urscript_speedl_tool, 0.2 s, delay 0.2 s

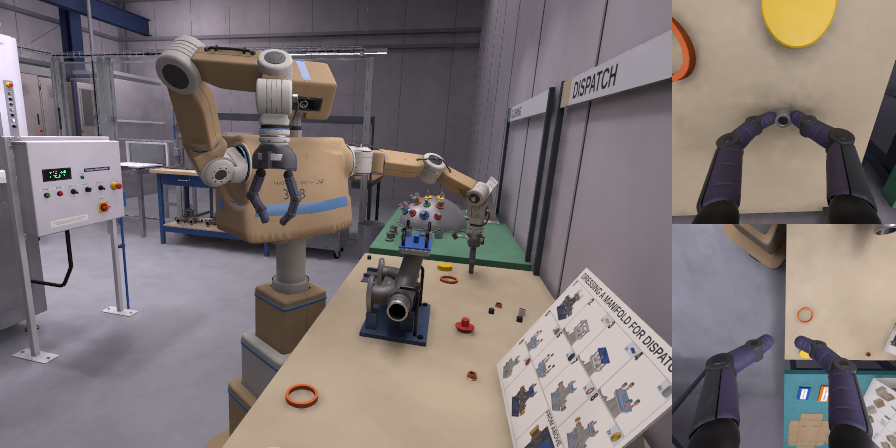R -120 170 807, 0 100 0, 96 0 -29, 24, tips 0 -20 145, 0 20 146. L 555 501 1528, 0 100 0, 30 0 95, 14, tips 0 15 146, 0 -16 147. Base. Camera 523, 1 22 98, 100 -4 0

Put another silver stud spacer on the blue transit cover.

speedl(in_tool([0.000, 0.000, 0.000, 0.00, 0.00, 0.00]), a=5) # right
rq_move(207) # right
set_thumb([0.000, 0.000, 0.000]) # right
set_index([0.000, 0.000, 0.000]) # right
speedl(in_tool([-0.020, -0.098, -0.093, 0.00, 0.00, 0.00]), a=5) # left
rq_move(255) # left
set_thumb([0.000, 0.000, 0.000]) # left
set_index([0.000, 0.000, 0.000]) # left
set_base([0.000, 0.000, 0.00])
